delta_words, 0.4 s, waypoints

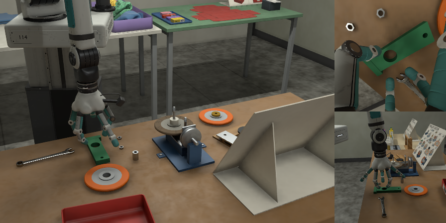R -228 615 1066, 2 100 -4, -90 0 -44, 58, tips 0 -38 146, 113 -37 129, 22 30 147, -22 30 147, -113 -37 129. Camera 664, 0 45 89, 100 -1 0

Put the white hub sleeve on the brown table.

R right 3 up 69 near 2 tipaway 0 close 6t500502500i500500500m499498499r502498500l501500500
